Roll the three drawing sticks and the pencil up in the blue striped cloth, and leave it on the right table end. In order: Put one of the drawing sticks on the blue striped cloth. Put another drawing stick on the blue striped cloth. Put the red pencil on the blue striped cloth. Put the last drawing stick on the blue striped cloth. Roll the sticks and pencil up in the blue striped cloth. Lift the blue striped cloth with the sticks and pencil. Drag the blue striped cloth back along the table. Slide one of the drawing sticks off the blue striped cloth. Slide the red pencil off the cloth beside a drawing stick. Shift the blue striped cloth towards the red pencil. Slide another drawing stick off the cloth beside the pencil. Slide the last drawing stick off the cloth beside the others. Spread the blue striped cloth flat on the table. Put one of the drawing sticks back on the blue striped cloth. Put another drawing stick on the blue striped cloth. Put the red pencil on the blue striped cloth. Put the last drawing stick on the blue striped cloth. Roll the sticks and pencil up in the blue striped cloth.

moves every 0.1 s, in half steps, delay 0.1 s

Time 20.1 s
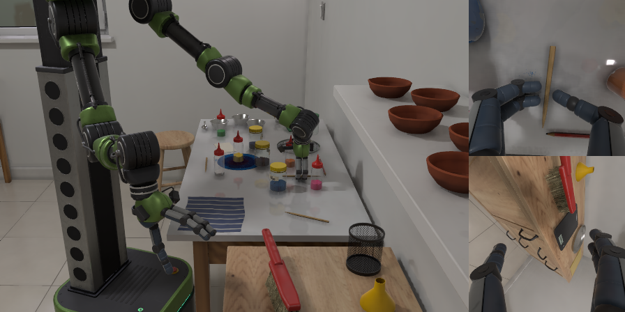C522 R472637471563566459562425475126t500425646i512574647m488574647e408609563 L556677652500600500503500600013t500515629i512485630m488485630e488586676

Li500505500m500505500
Lt500496500i500505500m500505500
Lt500496500i500505500m500505500
Lt500500501i500505500m500501500
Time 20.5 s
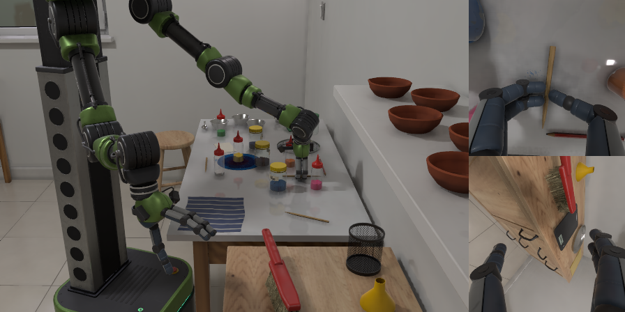C522 R472637471563566459562425475126t500425646i512574647m488574647e408609563 L556677652500600500503500600003t500510629i512491630m488491631e488586676

Lt500500499i500500499m500501499
Lt500498498i500501498m500502498
hold
Lt500497498i500502499
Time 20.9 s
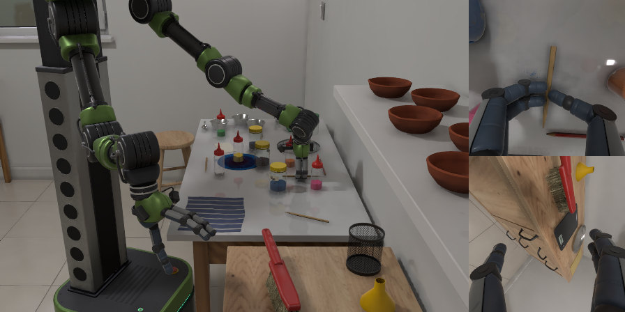C522 R472637470563566459562425475126t500425646i512574647m488574647e408609563 L556677652500600500503500600001t500510629i512492630m488492630e488585676

L495500504t500497499
hold
L495498504
hold
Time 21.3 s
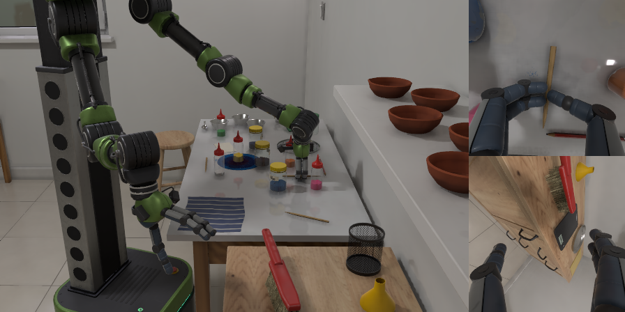C522 R472637471563566459562425475126t500425646i512574647m488574647e408609563 L556677652500600500503500600000t500509628i512492630m488492630e489585675

hold
hold
hold
L495494504
L495490504
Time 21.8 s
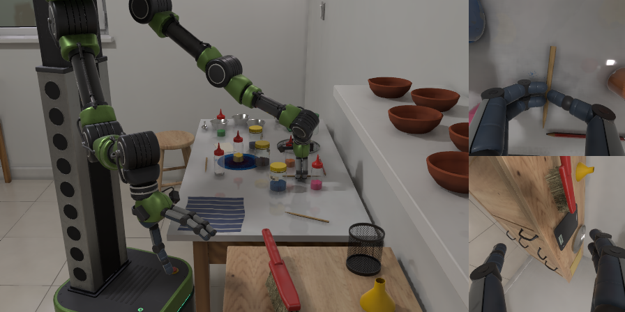C522 R472637471563566459562425475126t500425646i512574647m488574647e408609563 L556677652500600500503500600000t500509628i512492630m488492630e489585676

L497484505
L497478505i500502499m500502499
L497474505
L495474504t500499500m500502500
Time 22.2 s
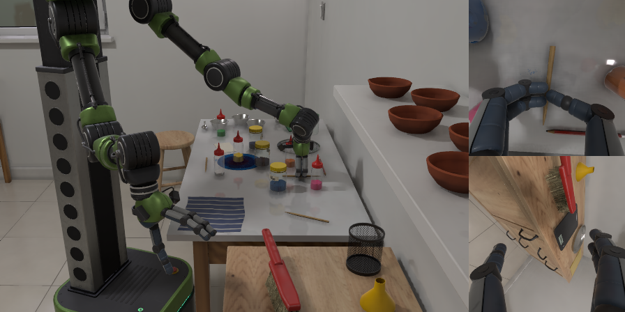C522 R472637471563566459562425475126t500425646i512574647m488574647e408609563 L556675652500600500503500600000t500507628i512493630m488493629e486589677

L497498503i500501500
hold
Lt500499500i500501500m500501500
Li500501500
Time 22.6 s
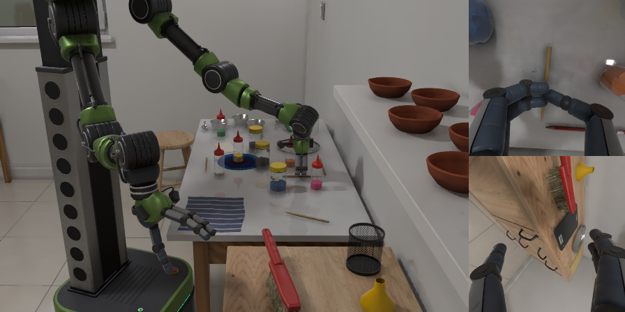C522 R472637471563566459562425475126t500425646i512574647m488574647e408609563 L556674652500600500503500600000t500507628i512494629m488495629e486590677

Li500501500m500501500
hold
L497492505t500499500i500501500
L498484504m500501500
L497468503m500501500
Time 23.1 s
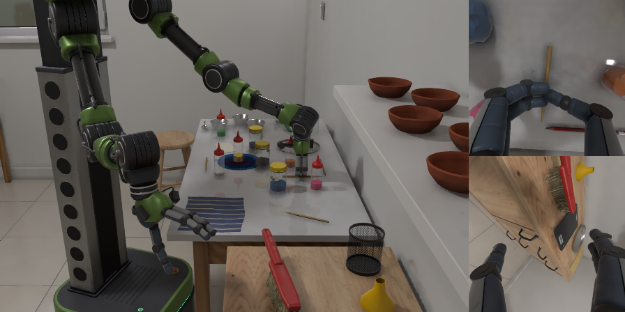C522 R472637471563566459562425475126t500425646i512574647m488574647e408609563 L556674652500600500503500600000t500506628i512495629m488495630e486590677

L498454501t500501500i500499500m500499500
L498440501t500507501i500493501m500493501
L498434504t500504501i500497501m500497501
L497430505t500509501i500491501m500491501
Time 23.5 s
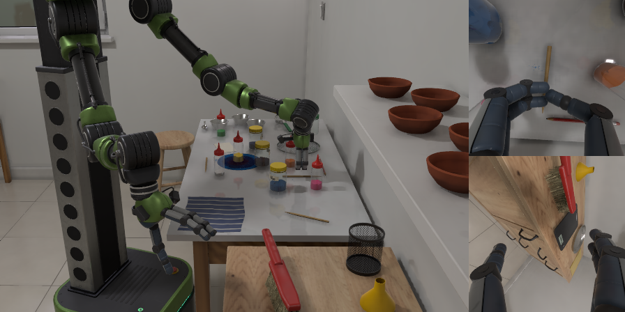C522 R472637471563566459562425475126t500425646i512574647m488574647e408609563 L556667652500600500503500600000t500508628i512494630m488494630e483594679

L498428507t500502500i500498500m500498500
L498430504t500507500i500493500m500492500
L500432503t500501500i500498500m500498500
L501448502t500505500i500495500m500494500
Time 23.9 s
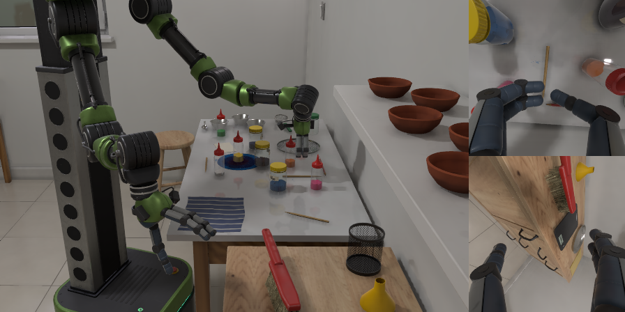C522 R472637471563566459562425475126t500425646i512574647m488574647e408609563 L556655652500600500503500600009t500514629i512488631m488488631e481596680

L501466502
Li500497500m500497500
hold
hold
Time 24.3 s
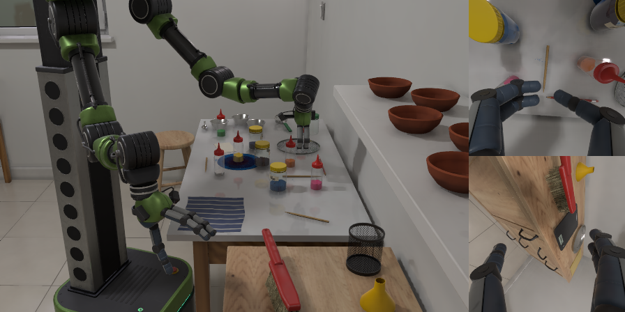C522 R472637471563566459562425475126t500425646i512574647m488574647e408609563 L556648652500600500503500600019t500519629i512483631m488482631e482596680

hold
Lt500504504i500496503m500496503
Lt500518514i500482513m500483513
Lt500539518i500462517m500462517
Lt500545512i500451512m500452512
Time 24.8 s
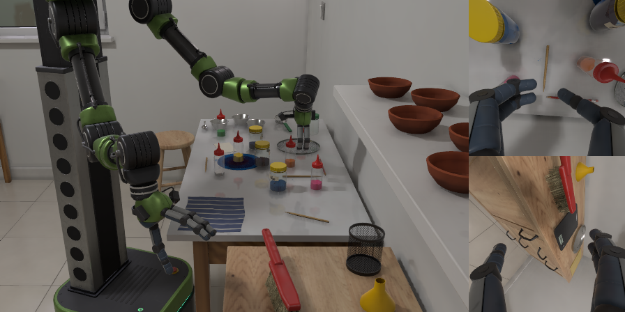C522 R472637471563566459562425475126t500425646i512574647m488574647e408609563 L556648652500600500503500600040t500529639i512472639m488472639e482596680

Lt500537503i500465504m500465504
Lm500482499
Lt500510498i500491498m500491498
hold
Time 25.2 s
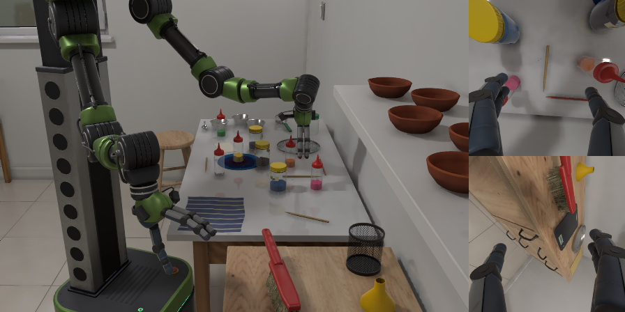C522 R472637471563566459562425475126t500425646i512574647m488574647e408609563 L556648652500600500503500600124t500573646i512431648m488431648e482596680

Lt500501500i500497499m500497499
Lt500499500
L498500501t500498500i500502500m500501500
Lt500498501i500502501m500502501
L497500503t500499500i500501500m500501500
L497500503t500498500i500501500m500501500
Lt500495501i500504501m500504501
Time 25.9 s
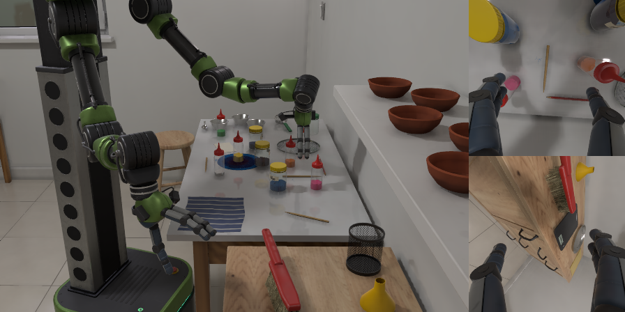C522 R472637471563566459562425475126t500425646i512574647m488574647e408609563 L556648652500600500503500600126t500573646i512428647m488428647e482595680

Lt500500499i500500499m500500499
Lt500499500i500501500m500501500
Lt500501499i500499499m500499499
L498500501t500494500i500506500m500506500
L498502501t500492500
L498504501t500496501i500503501m500503501
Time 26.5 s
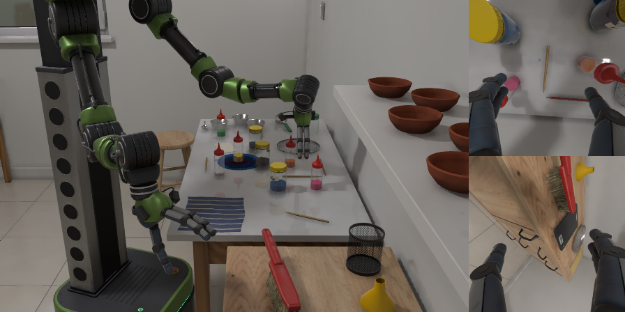C522 R472637471563566459562425475126t500425646i512574647m488574647e408609563 L556648652500600500503500600121t500569646i512432647m488431647e482596680

L497504503t500498500i500503500m500503500
Lt500491500i500511500m500510500
L495502504t500490499i500510499m500510499
L497502503t500490499i500510499m500510499
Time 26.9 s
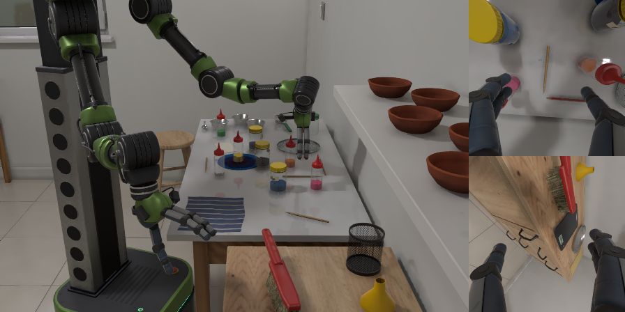C522 R472637471563566459562425475126t500425646i512574647m488574647e408609563 L556649652500600500503500600106t500562646i512439647m488439647e482596680

L497504503t500490499i500511499m500510499
L497506503500502500500t500488500i500512500m500512500
L497512503t500488500i500513500m500513500
L498520504t500488500i500513500m500513500
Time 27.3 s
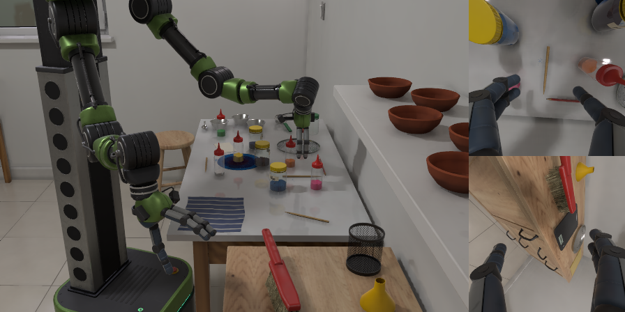C522 R472637471563566459562425475126t500425646i512574647m488574647e408609563 L556650652500600500503500600079t500549645i512453646m488452646e482596680

L498526504t500488500i500512500m500512500
L500530503t500488500i500512500m500512500
L500536503t500488500i500512500m500512500
L500540503t500488500i500512500m500512500
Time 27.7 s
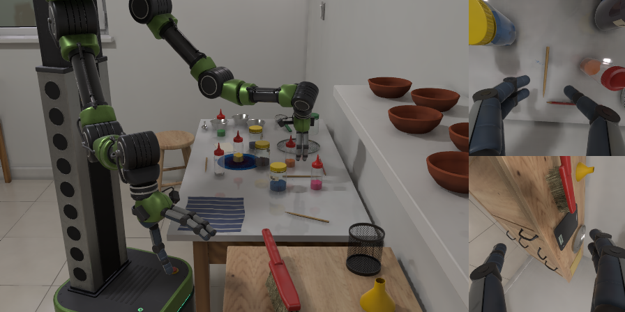C522 R472637471563566459562425475126t500425646i512574647m488574647e408609563 L556655652500600500504500600050t500534646i512467646m488467647e481596680

L500544503t500488500i500512500m500512500
L497546503t500497500i500502500m500502500
L497544503t500499500i500501500m500501500
L497538503t500499500i500501500m500501500
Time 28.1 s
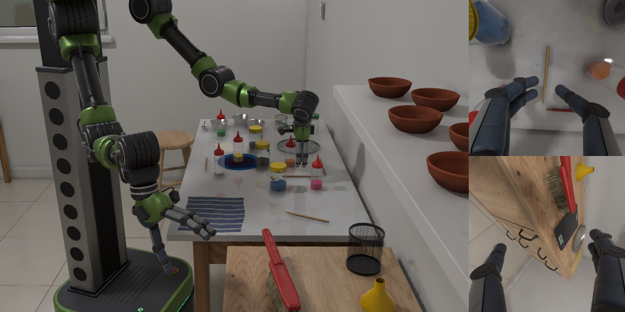C522 R472637471563566459562425475126t500425646i512574647m488574647e408609563 L556662652500600501504499600025t500521646i512480647m488479647e482595679

L497528503t500495498i500504499m500504499
L498520504t500495500i500505500m500505500
L500510503m500505500
L500504503t500499500i500501500m500501500
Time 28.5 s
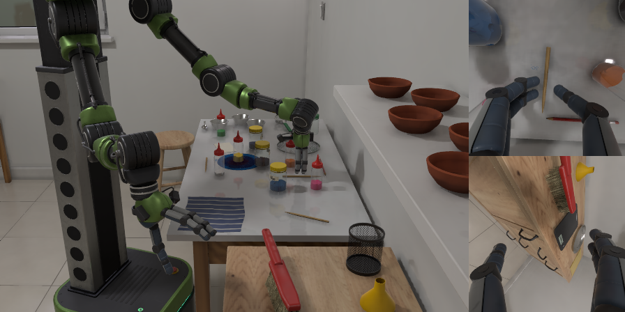C522 R472637471563566459562425475126t500425646i512574647m488574647e408609563 L556668652500600501504500600020t500518645i512481646m488481646e483594679

Lt500500501
Lt500498500i500501500m500501500
Lt500495498i500504499m500504499
Lt500499500i500501501m500501501
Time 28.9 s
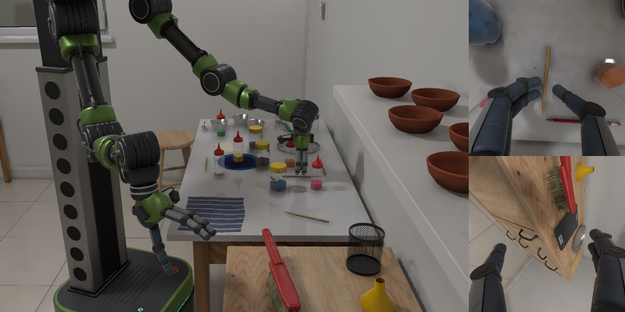C522 R472637471563566459562425475126t500425646i512574647m488574647e408609563 L556669652500600500504500600016t500517646i512483646m488483646e484593679

L497500503t500498500i500501500m500501500
L494504499t500502501
L494508499m500501500
L496508498
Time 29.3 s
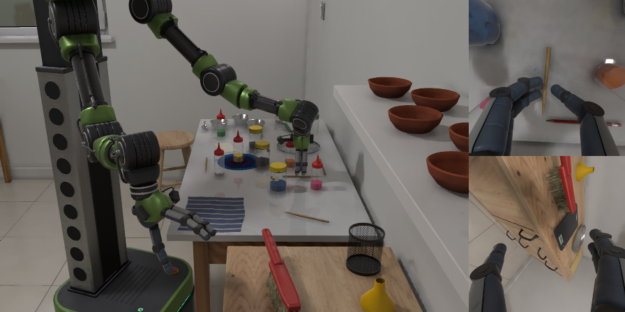C522 R472637471563566459562425475126t500425646i512574647m488574647e408609563 L556670652500600500504500600013t500515645i512485646m488484646e483593679

L497508500
L497508500
L497506503
L497506503
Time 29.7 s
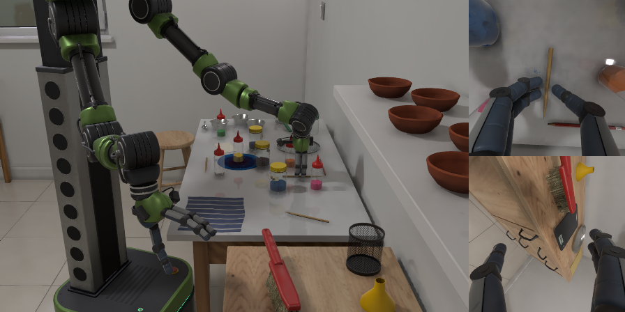C522 R472637471563566459562425475126t500425646i512574647m488574647e408609563 L556672651500600501504499600014t500516645i512485646m488485647e484592678

L498504504
L500506503
L498506504
L497506503
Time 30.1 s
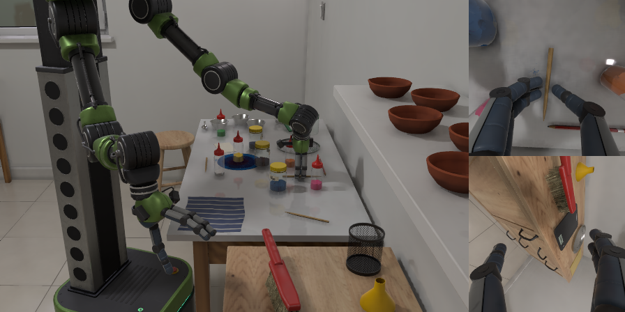C522 R472637471563566459562425475126t500425646i512574647m488574647e408609563 L556673651500600500504500600014t500516645i512485646m488485647e485591677

L495508504
L497498503
hold
hold
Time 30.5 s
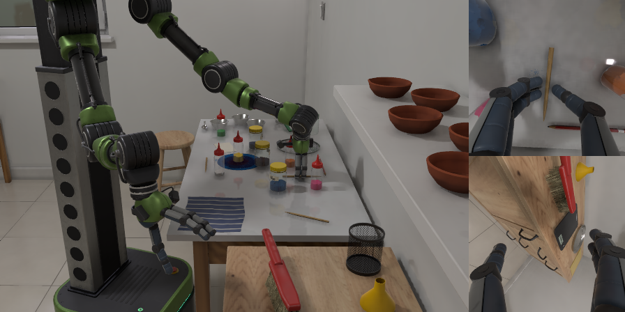C522 R472637471563566459562425475126t500425646i512574647m488574647e408609563 L556673651500600501504499600014t500516645i512485646m488485646e485590677

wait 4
L497500505
L497502505
L497504505t500500501
hold
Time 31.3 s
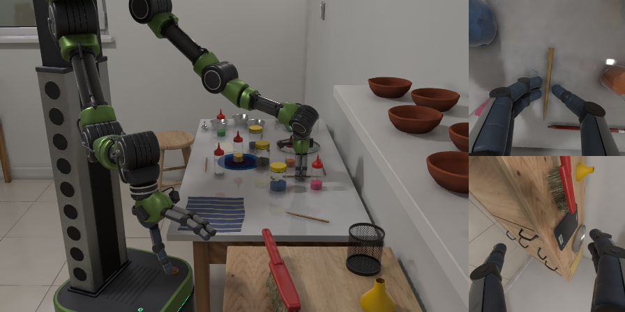C522 R472637471563566459562425475126t500425646i512574647m488574647e408609563 L556673651500600500504500600014t500516645i512485646m488485646e485591677

L497504503
L497504503t500495500i500504500m500505500
hold
Lt500495500m500505500
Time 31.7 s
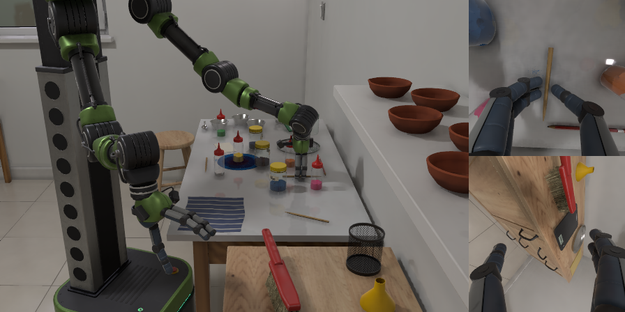C522 R472637471563566459562425475126t500425646i512574647m488574647e409609563 L556673651500600501504499600012t500515646i512485646m488486647e485590677

L497502503t500495500i500504500m500505500
Lt500495500i500504500m500505500
Lt500495500i500504500m500505500
Lt500501500i500504500m500500499
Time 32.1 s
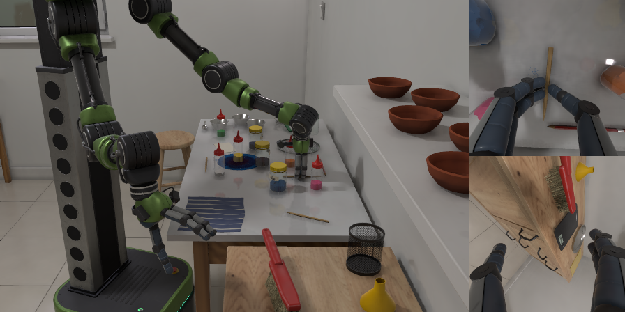C522 R472637471563566459562425475126t500425646i512574647m488574647e409609563 L556673651500600501504499600002t500509646i512490646m488491647e485590677

Li500505500m500500499
Lt500496499i500501500m500503499
Lt500494498i500502499m500505499
L498498504
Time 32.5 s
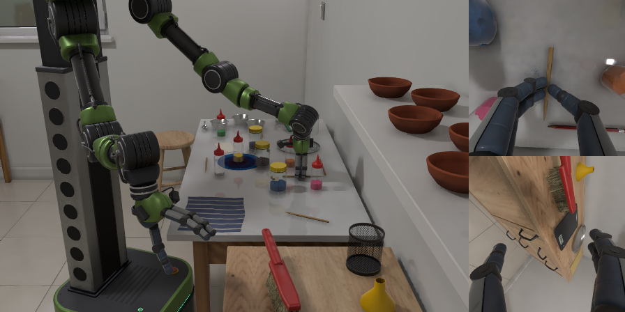C522 R472637470563566459562425475126t500425646i512574647m488574647e408609563 L556673651500600500504500600000t500510646i512493647m488492646e485591677

L497498503
L495498504i500503498
L495496504
L495492504
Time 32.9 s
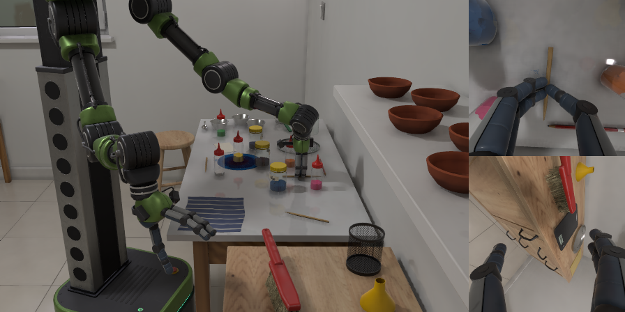C522 R472637471563566459562425475126t500425646i512574647m488574647e409609563 L556673651500600500504500600000t500506645i512493646m488493647e485591677

L497488503
L497486503
L500482503m500502499
L498482504
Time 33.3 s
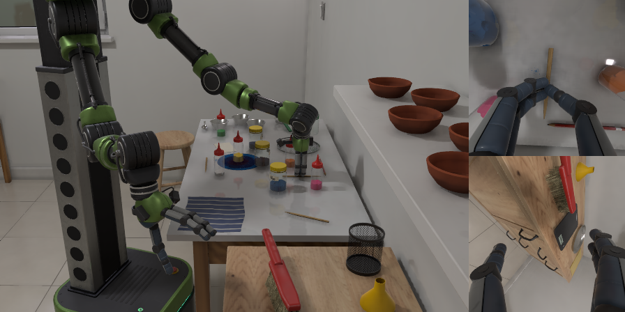C522 R472637471563566459562425475126t500425646i512574647m488574647e408609563 L556671651500600500504500600000t500505644i512494645m488495646e484592678

hold
hold
hold
L497488503
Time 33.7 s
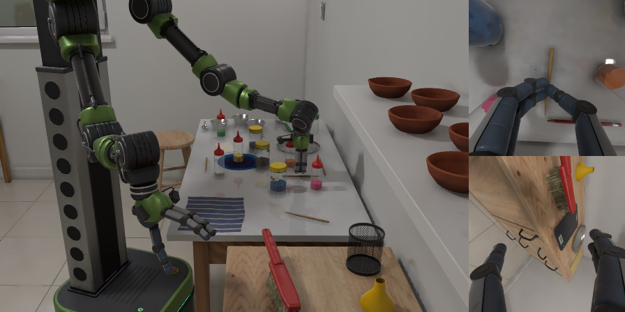C522 R472637471563566459562425475126t500425646i512574647m488574647e408609563 L556669651500600500504500600000t500505644i512494645m488495646e483593678

L497478503t500500499i500499501m500500499
L497462503t500505501i500496501m500496500
L498448504t500507501i500495501m500494500
L497438503499498498500t500512502i500491501m500489501
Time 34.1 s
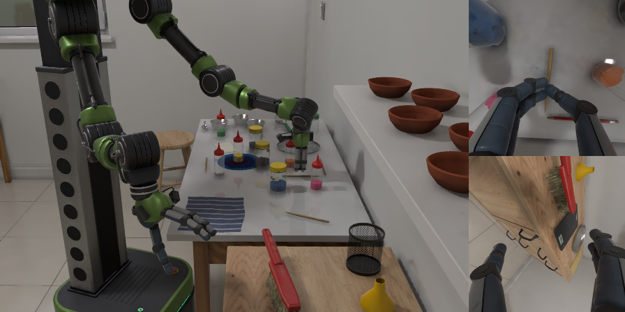C522 R472637471563566459562425475126t500425646i512574647m488574647e408609563 L555666651500600500504500600000t500506644i512493646m488494646e482595679

L497436503t500506501i500496501m500495501
L497436503t500509500i500491500m500491500
L500442503t500504500i500496500m500496500
L500454503t500507500i500493500m500493500
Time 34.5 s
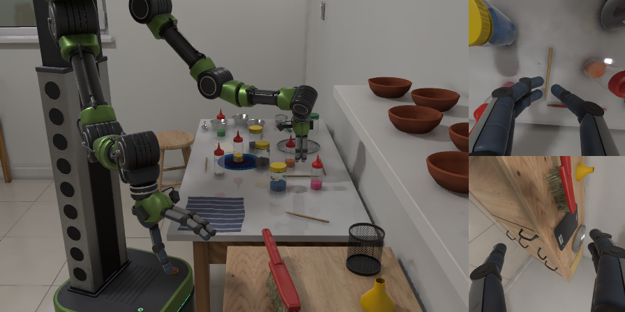C522 R472637471563566459562425475126t500425646i512574647m488574647e408609563 L555655651501600500503500600013t500516645i512486647m488486646e481597680

L503466503t500504500
hold
hold
hold
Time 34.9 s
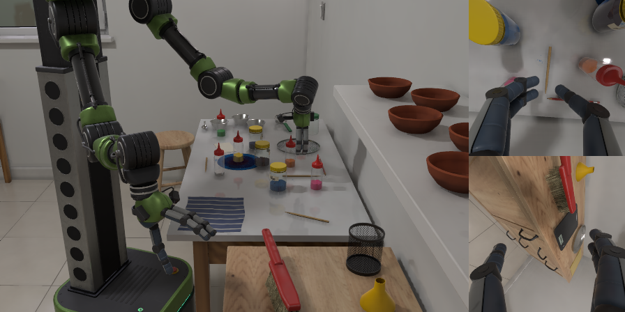C522 R472637471563566459562425475126t500425646i512574647m488574647e408609563 L556649651501600500503500600025t500522645i512479647m488479646e481596680

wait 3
Lt500508502i500492502m500492502
Lt500522505i500477504m500475505
Lt500540503i500458502m500463503
Lt500541499i500457498m500456498
